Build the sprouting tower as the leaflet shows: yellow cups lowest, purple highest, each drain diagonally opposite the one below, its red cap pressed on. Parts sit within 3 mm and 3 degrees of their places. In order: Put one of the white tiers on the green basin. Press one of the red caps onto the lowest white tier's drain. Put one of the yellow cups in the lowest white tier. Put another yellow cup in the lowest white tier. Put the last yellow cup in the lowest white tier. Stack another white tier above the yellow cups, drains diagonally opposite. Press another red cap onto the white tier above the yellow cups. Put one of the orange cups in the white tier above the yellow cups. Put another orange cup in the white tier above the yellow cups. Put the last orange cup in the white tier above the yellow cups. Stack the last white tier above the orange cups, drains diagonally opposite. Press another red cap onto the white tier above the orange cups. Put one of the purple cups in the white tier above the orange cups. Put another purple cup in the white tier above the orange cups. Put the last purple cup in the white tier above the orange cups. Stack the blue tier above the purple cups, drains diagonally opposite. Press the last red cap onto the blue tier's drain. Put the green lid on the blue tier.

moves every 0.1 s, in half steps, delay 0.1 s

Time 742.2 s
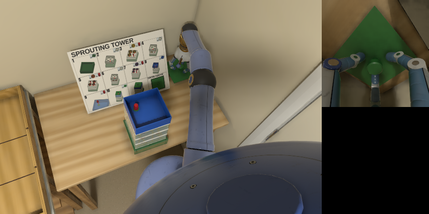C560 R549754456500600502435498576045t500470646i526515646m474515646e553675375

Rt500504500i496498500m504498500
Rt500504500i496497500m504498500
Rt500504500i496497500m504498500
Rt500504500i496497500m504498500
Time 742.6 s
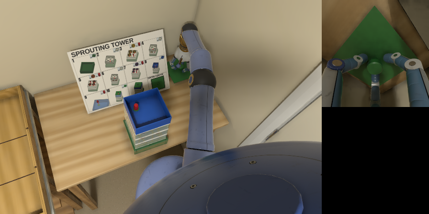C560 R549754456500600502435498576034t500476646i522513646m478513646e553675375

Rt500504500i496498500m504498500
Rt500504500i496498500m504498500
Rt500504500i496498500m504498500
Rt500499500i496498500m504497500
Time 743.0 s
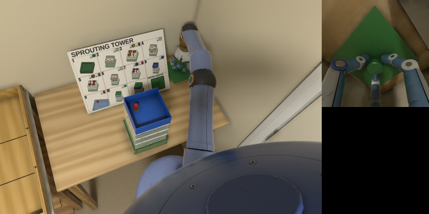C560 R549754456500600502435498576025t500480647i517510647m482511647e553675375

Rt500499500i496497500m504497500
Rt500503499i497498499m503498499
Rt500510496i490494494m510494494
R500498500t500516493i483491489m517490489
R502488499t500516493i481490488m519489488
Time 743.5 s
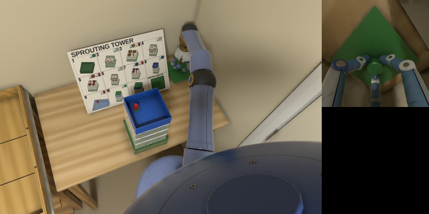C560 R549755456500600502435498576020t500481646i515508646m485509646e553675375

R503474493i484490490m516490490
R508452477t500513494
R513436459t500512494
R520422434
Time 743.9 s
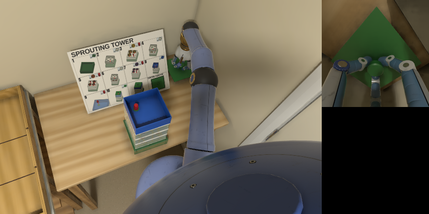C560 R549750455500600502435498576015t500484645i512508645m487508645e554669374

R526416415497502500500e532384431
R530414405
R530414400
R524418392
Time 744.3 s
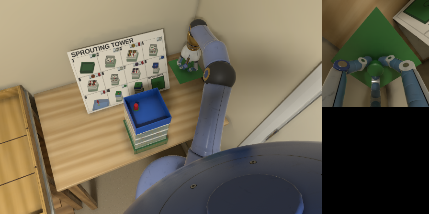C560 R554733439500600502436498577015t500484645i512508645m487508645e560646360

R519422386498502501500
R512426383
R502426383496502501500
R485426386
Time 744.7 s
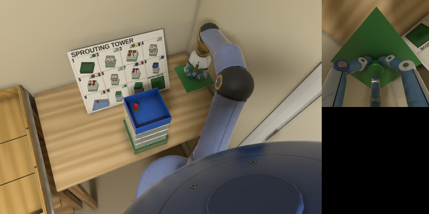C560 R558715412500600503437498577014t500484645i512508645m487508645e558622331

R470428389
R451428393496502501500
R435428402
R421434414
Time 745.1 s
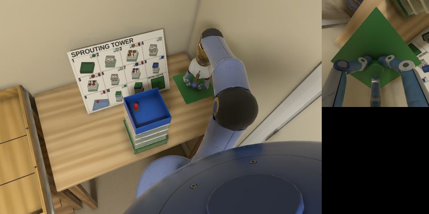C560 R552702392500600502438498578014t500484645i512507645m487508645e551615313

R412444425t500513494i485491491m515491491
R406462434496502501500
R401480440
R392490445
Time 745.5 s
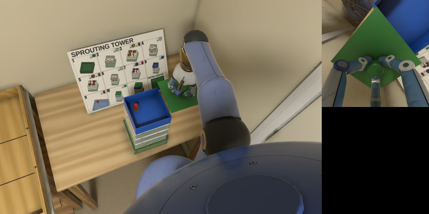C560 R535691376500600502438499579014t500484645i512508645m487508645e543613295

R391492450
R405498457
R425502467
R448506478498502501500
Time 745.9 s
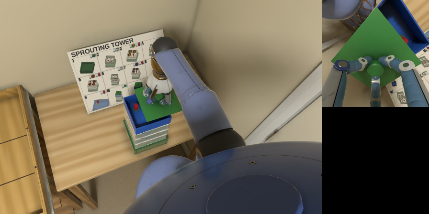C560 R511690364501600501439500579014t500485645i512508645m487508645e541613289

R469508488e494502502
R487506495
hold
hold
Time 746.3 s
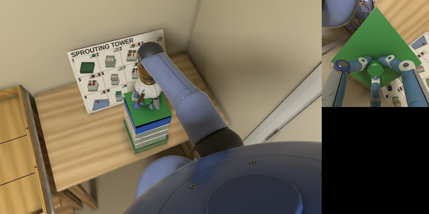C560 R506691362501600500440500580014t500485645i512508645m487508645e540614290

Rt500513493i485492491
R500500500t500511494i487493493m513492493
R499506498500498500500t500509496i490495495m510494495
R499512496t500507497i492496497m508495497
